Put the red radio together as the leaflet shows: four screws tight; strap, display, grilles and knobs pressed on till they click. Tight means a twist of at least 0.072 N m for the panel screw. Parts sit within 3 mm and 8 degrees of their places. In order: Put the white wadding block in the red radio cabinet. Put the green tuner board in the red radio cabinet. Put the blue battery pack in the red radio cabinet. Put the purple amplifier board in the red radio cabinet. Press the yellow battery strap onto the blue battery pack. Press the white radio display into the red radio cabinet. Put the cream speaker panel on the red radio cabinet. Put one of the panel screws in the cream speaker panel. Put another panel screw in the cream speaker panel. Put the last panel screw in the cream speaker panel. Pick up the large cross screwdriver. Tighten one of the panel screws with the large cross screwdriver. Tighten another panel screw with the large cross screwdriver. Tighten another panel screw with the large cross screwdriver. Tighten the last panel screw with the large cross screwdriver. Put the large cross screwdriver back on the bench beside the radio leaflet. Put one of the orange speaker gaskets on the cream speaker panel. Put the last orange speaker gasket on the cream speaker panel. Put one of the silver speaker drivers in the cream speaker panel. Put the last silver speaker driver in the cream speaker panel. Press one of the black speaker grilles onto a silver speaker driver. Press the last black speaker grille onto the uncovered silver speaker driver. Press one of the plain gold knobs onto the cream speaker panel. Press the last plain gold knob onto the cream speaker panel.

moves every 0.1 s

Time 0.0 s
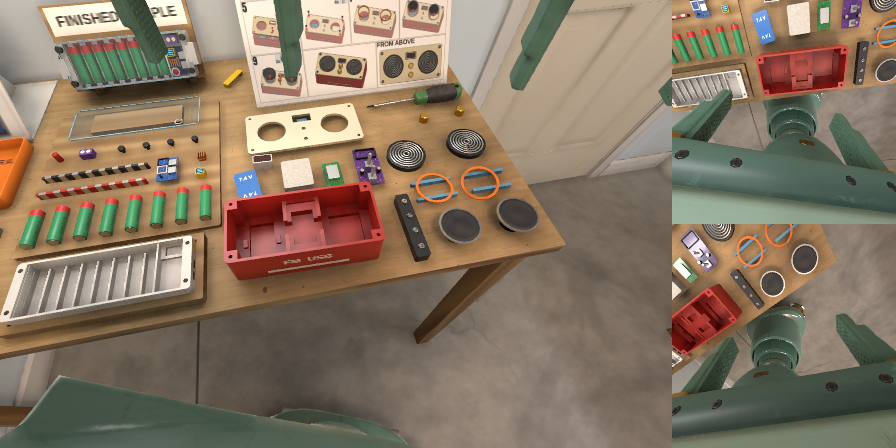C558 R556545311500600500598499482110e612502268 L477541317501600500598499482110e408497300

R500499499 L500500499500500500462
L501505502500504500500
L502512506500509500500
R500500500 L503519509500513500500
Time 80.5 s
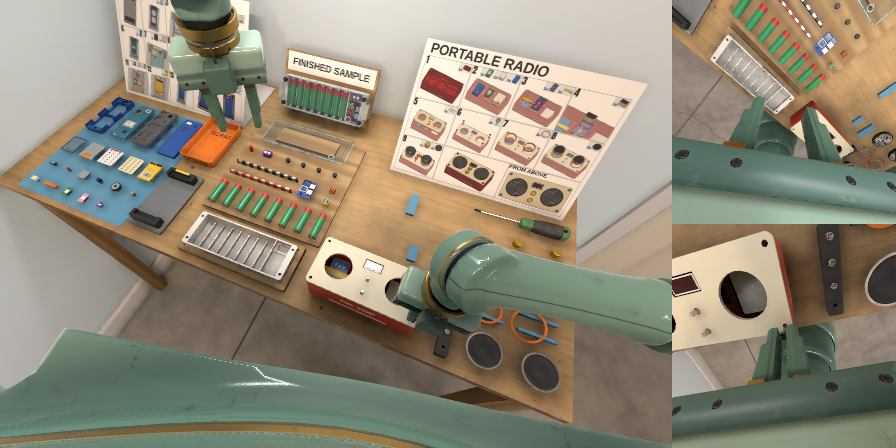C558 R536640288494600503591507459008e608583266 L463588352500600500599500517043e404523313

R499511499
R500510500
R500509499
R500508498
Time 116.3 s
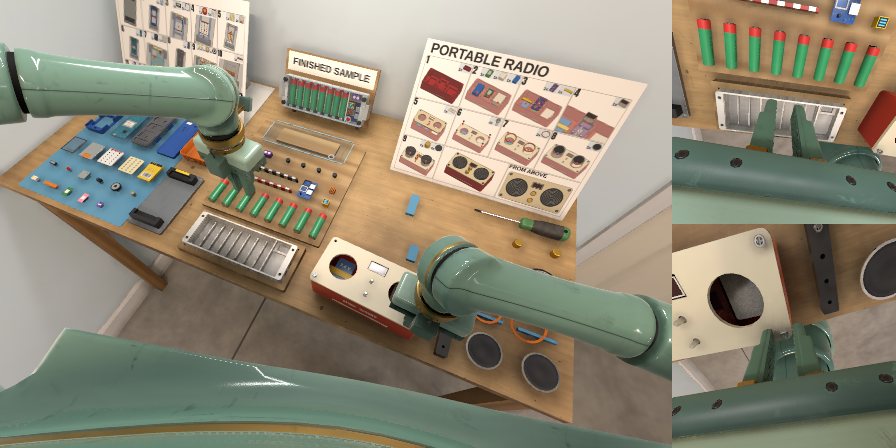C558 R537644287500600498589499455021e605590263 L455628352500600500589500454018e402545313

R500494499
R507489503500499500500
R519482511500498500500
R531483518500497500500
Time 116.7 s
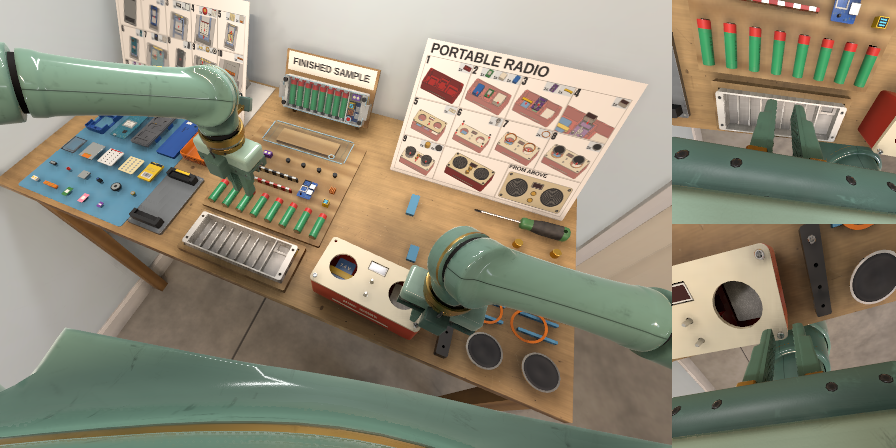C558 R541639289500600499590499456021e608586263 L455628352500600500589500454018e402545313

R541492523501496499500
R541504523501495499500
R534516519501496499500
R522525512
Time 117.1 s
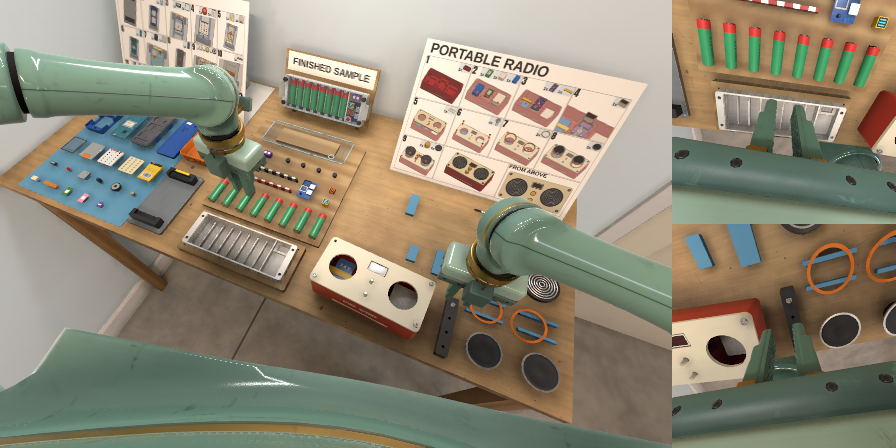C558 R557641298501600499592499462021e616581258 L455628352500600500589500454018e402545313

R509529505
R502523501
R499511499
R499502499500499500500
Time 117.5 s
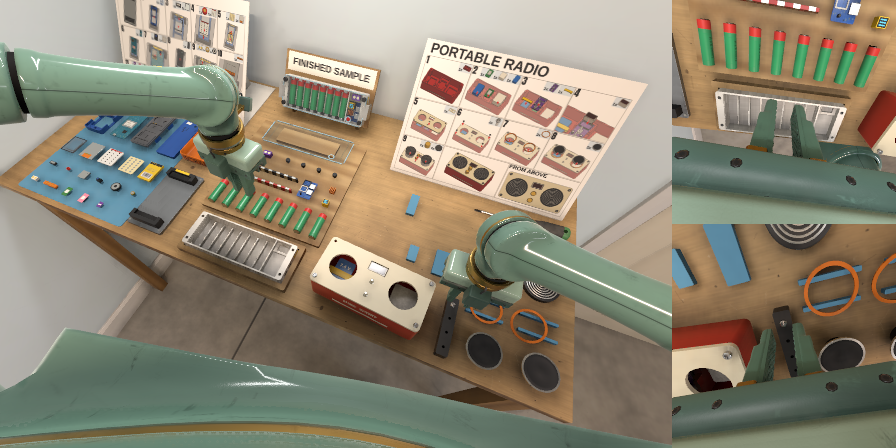C558 R560650299501600499592499462021e615584256 L455628352500600500589500454018e402545313

hold
hold
R499507500
R499515500
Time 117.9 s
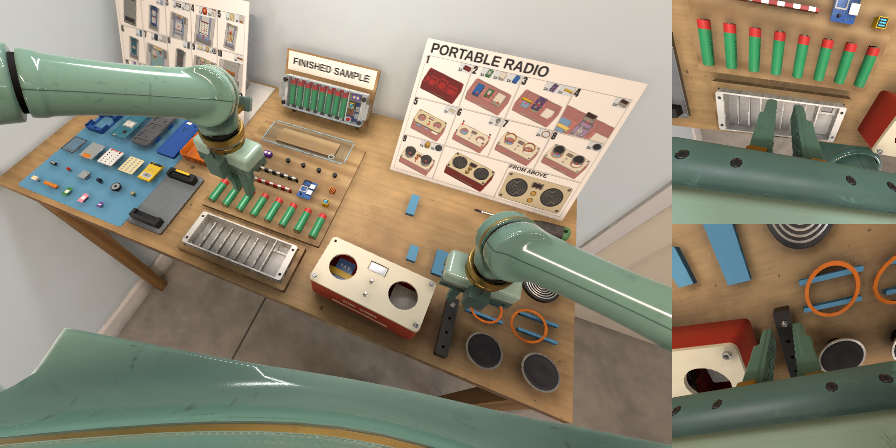C558 R560651299501600499593499463021e615585256 L455628352500600500589500454018e402545313

R499517500
R500514500
R500509500
hold
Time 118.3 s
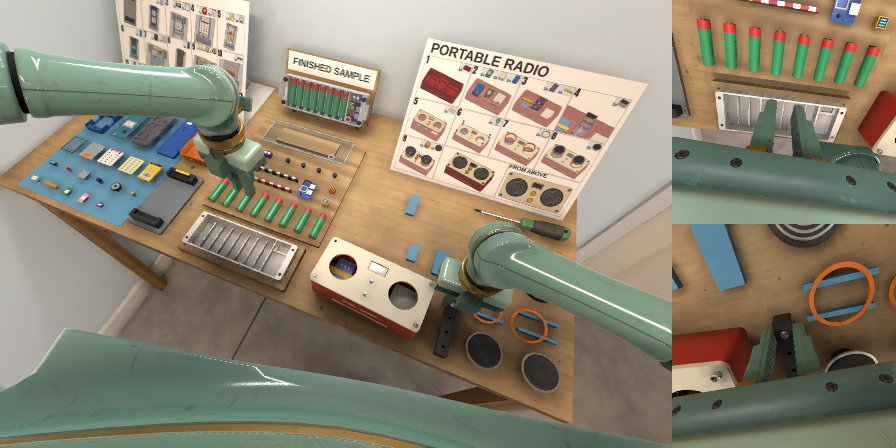C558 R559657299501600499593498463021e613587255 L455628352500600500589500454018e402545313

hold
R500499500500500500479
hold
hold
